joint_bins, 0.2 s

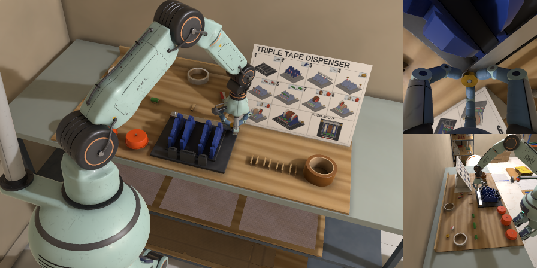R joints 30 43 91 6 39 -53, 460 -276 40, 0 0 -100, 95 32 0, 29, tips 0 -24 132, 19 11 132, -18 12 132. Torso joints 280. Base. Camera -612 -478 1035, 69 21 -69, 32 -95 3

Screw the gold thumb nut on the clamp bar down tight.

128 128 129 128 128 42 53 128 128 128 128 128 128 128 128 128 128 128 128 128
